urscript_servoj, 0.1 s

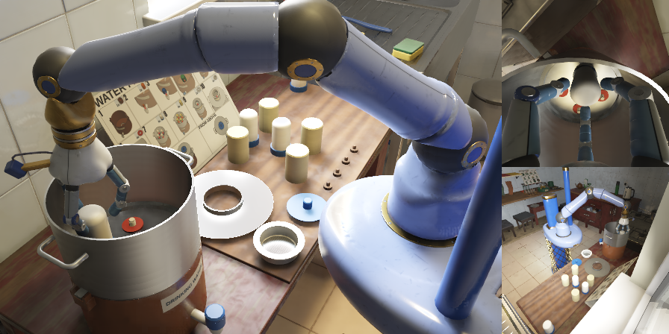R joints -69 47 -39 71 31 69 84, 449 431 254, 4 5 -100, 59 -81 -2, 54, tips 0 -35 147, 30 17 147, -30 17 147. Torso joints 585. Base. Camera -144 671 805, 54 -57 -62, -73 -68 -1
servoj([-1.2096, 0.8186, -0.6799, 1.2322, 0.5326, 1.1970, 1.4673])
rq_move(158)
set_thumb([0.000, -0.035, 0.147])
set_index([0.030, 0.017, 0.147])
set_middle([-0.030, 0.017, 0.147])
set_torso([0.585])
set_base([0.000, 0.000, 0.0000])

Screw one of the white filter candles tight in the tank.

servoj([-1.2091, 0.8235, -0.6762, 1.2396, 0.5351, 1.1843, 1.4652])
set_base([0.000, 0.000, -0.0001])
